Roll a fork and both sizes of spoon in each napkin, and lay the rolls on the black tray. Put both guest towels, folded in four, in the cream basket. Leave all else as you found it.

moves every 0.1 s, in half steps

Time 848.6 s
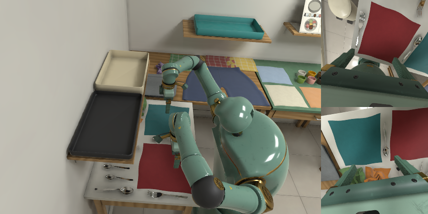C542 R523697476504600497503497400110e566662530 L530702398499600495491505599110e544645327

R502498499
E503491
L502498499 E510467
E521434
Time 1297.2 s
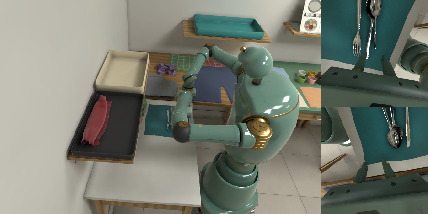C542 R557742524497600496400497508041e594670585 L547739481495599509600505499041e536673407

R502530456502500500500 L557532462485500499500
R501530467 L536538479490500500500
R502524481 L519532492
R502514491 L509518496
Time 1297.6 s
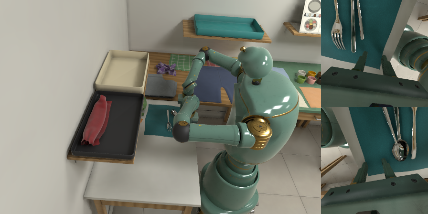C542 R557748517497600498400498507041e588674580 L556746476494600502600506498041e537675409

L503508497
hold
hold
hold
R502502500 L500502500
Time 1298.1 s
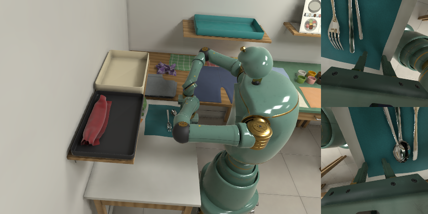C542 R558749516497600497400497507041e588674579 L556747475494600502600506498041e537676408

R502504500 L498506500
R502508500 L498510500
R502510500 L496512501
R502510501 L496510501
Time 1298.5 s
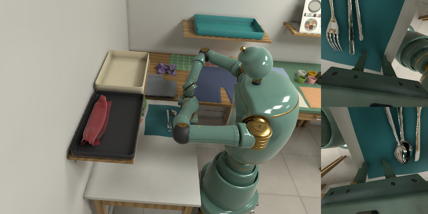C542 R558750516497600497400497508041e588675579 L555749476495600501600505498041e537677409

R502506501 L498506499
hold
L500502500
R500504500500498500500
hold
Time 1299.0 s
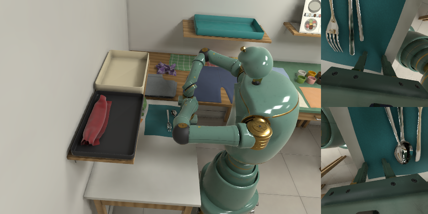C542 R558751516497600497400497507041e588676579 L555750476495600502600505498041e537678408

L500502500500500500500
R500504500500500500493 L500502500500500500493
R494504501 L494504499
R490504502500500500493 L485504499
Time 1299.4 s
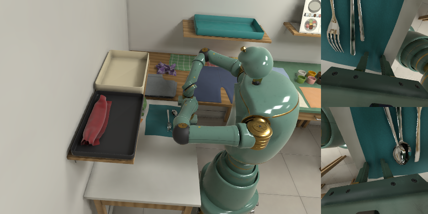C542 R558751516497600497400498507034e588676579 L555750476495600502600505498034e537678408

R490504502 L487504499500500500493
R494502501500500502497 L494504499
hold
R500504502500500500500
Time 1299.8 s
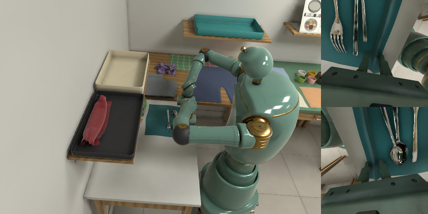C542 R556751517497600497400497507026e588675579 L553750476495600502600505498027e537678408

hold
hold
R492502502500500500493 L492504500498500500493
R488502503 L487502499
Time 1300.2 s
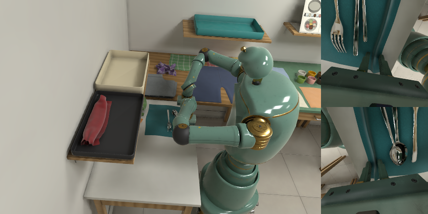C542 R556751517497600497400497507019e588675579 L553750476495600502600505498026e537678408

R490502502500500500493 L489502498500500500493
hold
hold
hold
hold
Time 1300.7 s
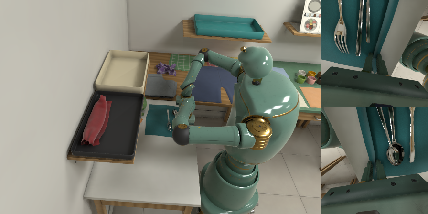C542 R555751517497600496400498507012e587675579 L551750476495600502600505498013e537678407

hold
R494502501500500502495 L496502499498500500495
R490504500 L492502500
R492504500502500500497 L494502499500500500497
hold
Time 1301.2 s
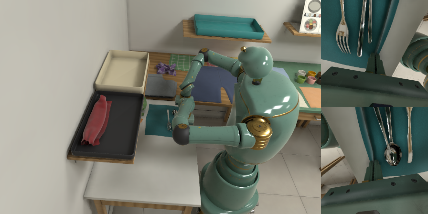C542 R554751517497600497400497507002e587675578 L550750476495600501600505498002e537678407

L498502499500500500497
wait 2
R500504500500500500504 L500502500500500500504
hold
R500498500 L500500498
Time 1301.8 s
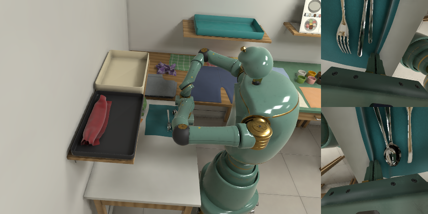C542 R553751517497600497400498507002e587675578 L550750476495600502600505498002e537678407

R498492500 L498494499
R496480501 L498480500
R494468499 L498466500500500498500
R490462500499500494500 L492462502499500494500
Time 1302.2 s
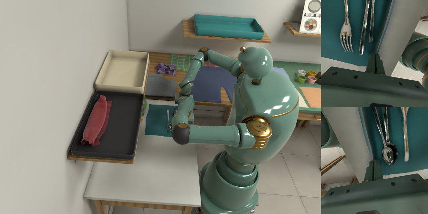C542 R553748517497600497400498507002e587673578 L550747476496600502600505498002e536676407

R482464502498500484500 L484466502499500486500
R474468502499500480500 L478472501499500480500
R471474500499500478500 L473474500499500478500
R471480500499500478500 L471480500499500476500
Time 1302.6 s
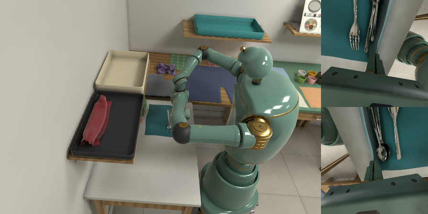C542 R547740517511599496401511507002e583669574 L545740476509600501600491498002e536673406

R470486503499500478500 L469488501499500478500
R468492503499500478500 L467494501499500478500
R467496501499500480500 L469498501497500480500
R469500501500500484500 L469500501498500482500
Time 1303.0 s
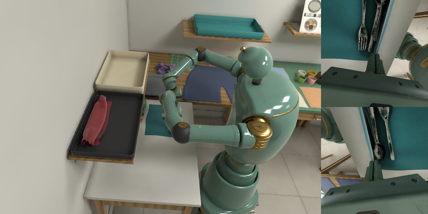C542 R540738518527596495404527507002e576668566 L538738476526597500597474498002e537675408

R471504500501500485500 L469502501498500484500
R475504500501500487500 L473502500499498488500
R482504500500500490500 L482502500500498492500
R490502500499500494500 L490502500501500496500
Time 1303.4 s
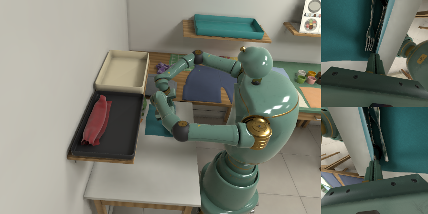C542 R535739518537593495407537507002e571669558 L532738476535594500594465499002e537677412

R496500501 L496500501500500498500
hold
hold
hold
hold
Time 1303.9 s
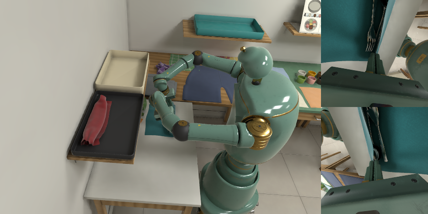C542 R534739518537593495408538507002e571669557 L531739477536593500593464499002e537678413

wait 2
R496502501 L498500499
R490504500501500498500 L494502499
R484506500 L488506501500500498500
R480508501 L482508502
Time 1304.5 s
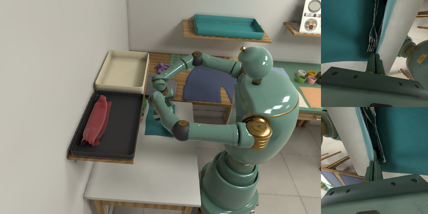C542 R532740518539592495408539507002e570670554 L529739477536593500593464499002e537678414

R478510501500500500500 L482508500
R478510501 L482510500500500500500
R480510501 L484514500
R482510502500500502500 L484514502500500502500
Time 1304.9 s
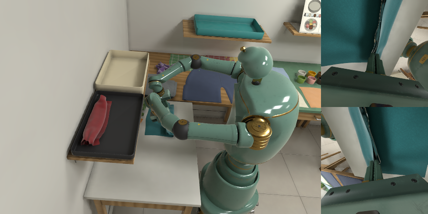C542 R528742518539592495408539507002e567672549 L526741477537593499593463499002e538680417

R486508501 L488510501
R490506500 L492504502
R496502501500500502500
R500500500
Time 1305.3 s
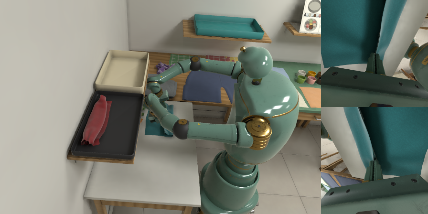C542 R525744518538592495408539507002e567673547 L523743477536593500593464499002e538681418

hold
hold
hold
hold
R500498500500500500515 L500498500500500500514
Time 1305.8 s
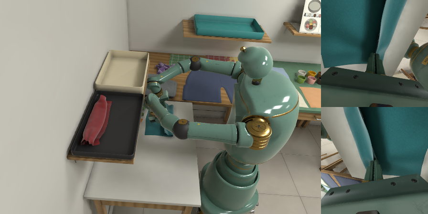C542 R525744518538593495408538507002e567673547 L523743477536593500593464499002e538681418

R500498500500500500514
hold
L502500500
hold
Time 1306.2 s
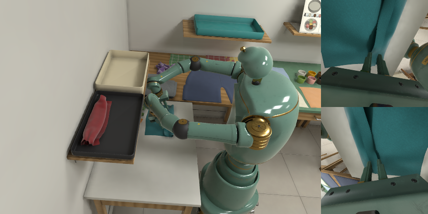C542 R525744518538592495408538507016e567673547 L523743477536593500593464499016e538681418

hold
hold
hold
R496496501499500504525 L496494499501502504525
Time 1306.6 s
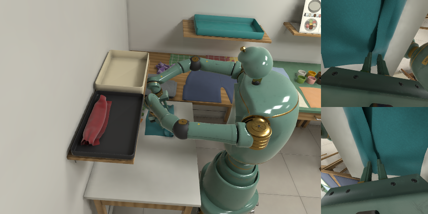C542 R525744518538592495408538507016e567673547 L523743477536593500593464499016e538681418

R490494500500500508500 L490492500500502508500
R480492501501500514500 L478490501500500516500
R469494501501500520500 L467492501501500522500
R461498501500500527500 L459496501502500526500
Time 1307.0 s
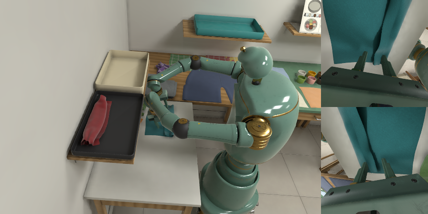C542 R520743518528596495404529507041e567672549 L519742477526596500596474499041e538679417

R459504501500500529500 L453504503502500528500
R457510502502500526500 L452508505502500528500
R455514502501500524500 L454512504502500526500
R455516502501500524500 L453516503501500522500
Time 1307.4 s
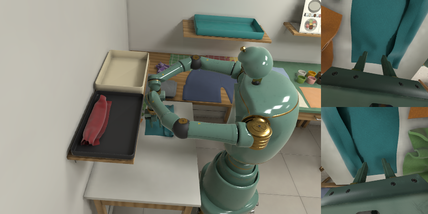C542 R511745519510599496401510507041e568673550 L509743478507600501600493498041e538679417

R457518502501500520500 L455518500501500520500
R466516502502500516500 L463514500502500516500
R478510501501500512500 L473510500500500510500
R490504500 L488504501501500506500
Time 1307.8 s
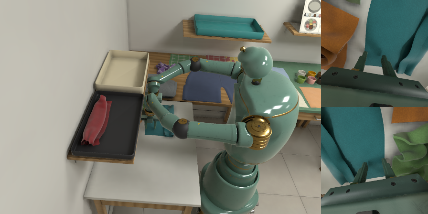C542 R504748519498600497400498507041e567676549 L501747478496600501600504498041e538681419

hold
hold
hold
hold
R502500500 L502502500
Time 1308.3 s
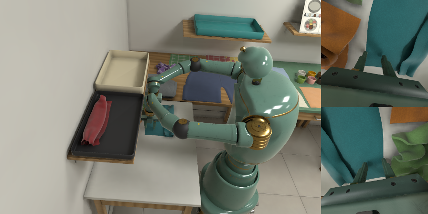C542 R503749519497600497400497507041e567676549 L501747478495600502600505498041e538681418

R502504500 L502506500
R502508500 L502510500
R502510500 L502512500
R502508500 L502510500
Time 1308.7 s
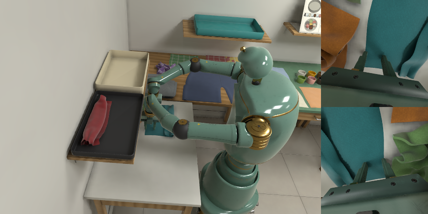C542 R504750519497600497400497507041e567677549 L501749478495600502600505498041e539682418

R502506500 L502506500
L502502500
hold
hold
hold
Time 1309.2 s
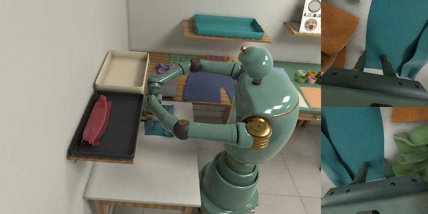C542 R504751519497600497400497507041e567677549 L501750478495600502600505498041e539682419

R510502498500500500493 L508502498500500500493
R516500498 L514502499
R512500499500500500493 L512502499500500500493
hold
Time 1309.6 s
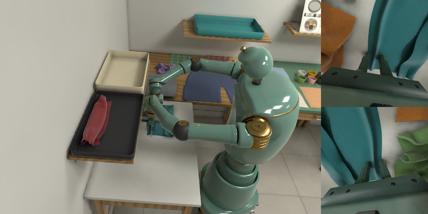C542 R506751519497600497400497507027e568677551 L503750478494600502600506498027e538682417

hold
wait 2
R508500498500500500493 L508502498500500498493
R514500499 L514502499
R510500500500500500493 L510502500500500500493
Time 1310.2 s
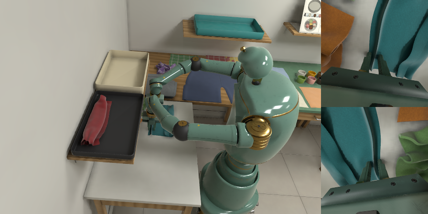C542 R507751519497600497400497507020e569676552 L504750478495600502600505498021e538682416

L506502499
hold
hold
R506500501500500500495 L506502499498500500495
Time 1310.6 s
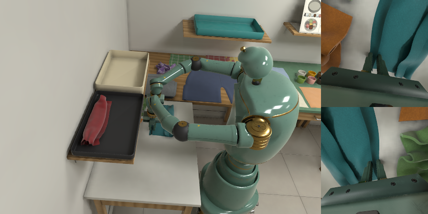C542 R507751519497600497400497507013e569676552 L504750478494600502600506498014e538682416

R510500500 L510502498
R508500500500500500497 L510502498500500498497
hold
L501502498500500500497
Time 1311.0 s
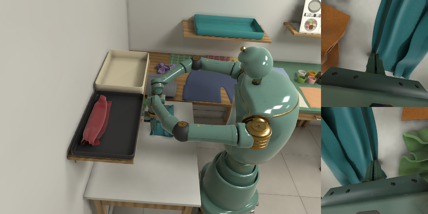C542 R509751519497600497400497507002e569676554 L506750478495600502600505498002e538682415

hold
R500500500500500500497
L502502500500500500504
hold
R500500500500500500504
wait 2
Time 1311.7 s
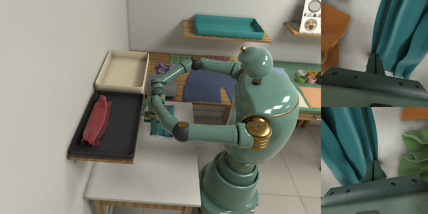C542 R508751519497600497400497507002e569676554 L506750478494600502600506499002e538682415

hold
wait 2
R502490501500500502500 L504492499499500502500e497488497
R507478503501500506500 L506480499499500504500e496478491
R511462504500500510500 L508462500500500510500
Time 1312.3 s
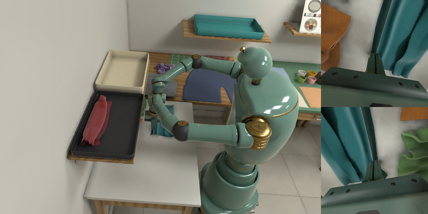C542 R509748519494600497400494507002e570675556 L506747478492600502600508499002e537680414

R515450503501500514500 L515448501501502514500
R523446501502500516500 L522444499500500516500
R530446497502500516500 L528448498500500516500
R538452495500500516500 L536454498500500516500
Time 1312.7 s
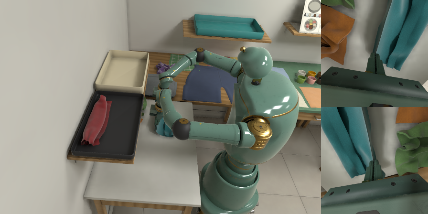C542 R514737519481598498402482507002e575668565 L511736478479598502598521498002e536671409

R544458494502500516500 L542460496502500516500
R550466495501500514500 L551466497501500514500
R554474494501500512500 L555470498501500512500
R557484497501500512500 L557480497499500513500
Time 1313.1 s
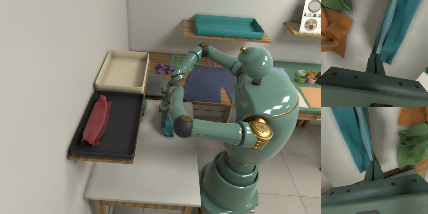C542 R525730518471596498405471507002e582663573 L522729477468595503595532499002e537664406

R557492499501500512500 L559492497499500513500
R557504497501500512500 L558504495501500512500
R556514495501500512500 L556512493501500512500
R552522494500500510500 L552520494500500510500
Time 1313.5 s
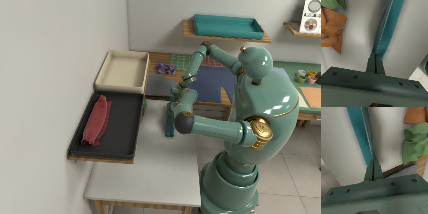C542 R537732517462592498408462506002e588663579 L534731476460591504591541499002e537660408

R546526496500500508500 L547526497500500508500
R538530497500500508500 L541532499500500508500
R532534497501500506500 L537534500499500506500
R526536498501500504500 L527534500499500504500
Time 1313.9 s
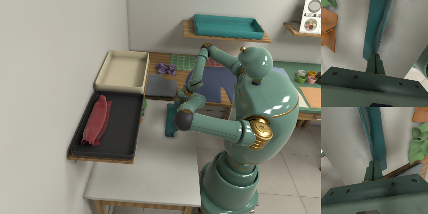C542 R544738517457590499410457506002e590668581 L542737476455589503589545499002e537661413

R520534497501500504500 L518534500501500504500
R515526501 L512528499
R511518504 L508520498
R507508503 L506510499
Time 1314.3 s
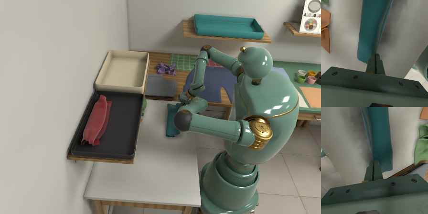C542 R547744517456590499411456506002e591671582 L545743476454588504589546499002e537665416

hold
hold
hold
hold
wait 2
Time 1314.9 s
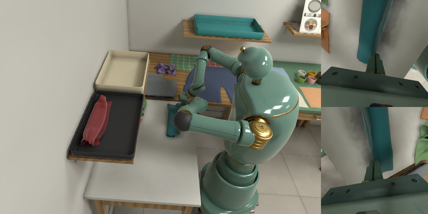C542 R547744517456590499410456506002e591672582 L545743476454588504589546499002e537665416

hold
R502504500 L502504500
R506510499499500496500 L506510499499500496500
R510516498498500492500 L510516498498500492500
R512518499500500490500 L512518497500500490500
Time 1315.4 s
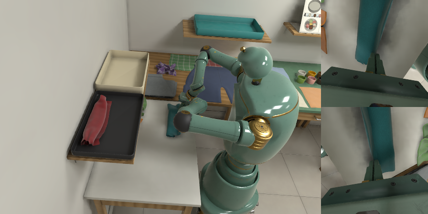C542 R548746517458591498409458506002e591673582 L546745476456590503590544499002e537667416

R510516500500500490500 L512516497500500490500
R506510501 L508512498500500492500
R504504499499500496500
R502502500
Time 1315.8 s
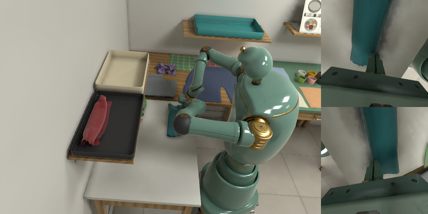C542 R550748517463593498407463507002e590674582 L547748476461592503592539499002e537669415

hold
hold
hold
R502498500500500502514 L502500500500500500514
hold
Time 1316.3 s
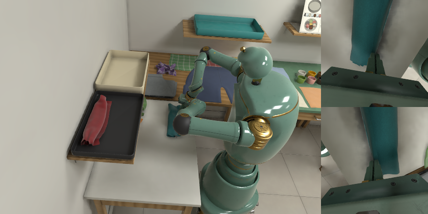C542 R550749517463593498407464507002e590674581 L547748476461592503592539499002e537669415

hold
L500498500
R500500500
hold
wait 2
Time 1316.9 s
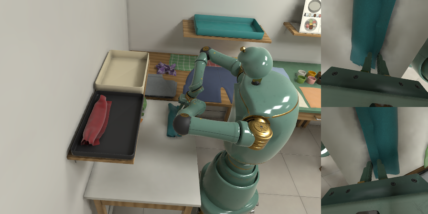C542 R550749517463593498407463507016e590674582 L547748476461592503592539499016e537669415

R504494499500500498500 L504496499
R506488499 L507490496
R507478503501500496500 L509480496499500496500
R508472508501500494500 L509472494498500492500
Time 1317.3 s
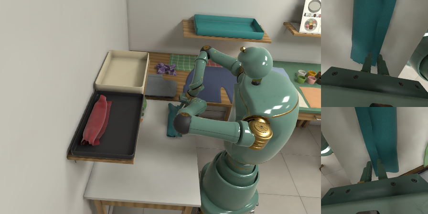C542 R551745517465594498406465506016e590672582 L549745475463593503593537499016e537668414

R500468516499500488500 L500466490499500488500
R487466525500500482500 L488464482500500484500
R468472540500500475500 L467472471499500476500
R454482550500500471500 L451484464497500470500
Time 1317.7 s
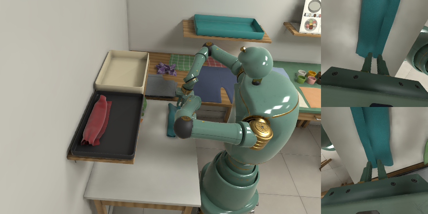C542 R548740522476597498403477506016e593667583 L545739471474596502596526498016e536664406

R452496548498502472500 L448498469499500469500
R457508537498502474500 L451506476500500475500
R470512523498500482500 L466510485498500482500
R482508510500500490500 L480510492498500490500
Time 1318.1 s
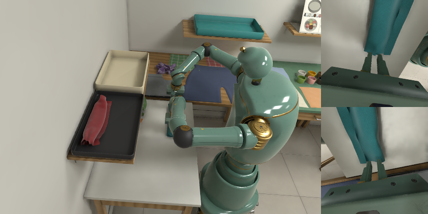C542 R539741530495600497400495507016e589666581 L535740466493600502600507498016e537668396

R493504504501500496500 L493506497499500496500
hold
L500498500
hold
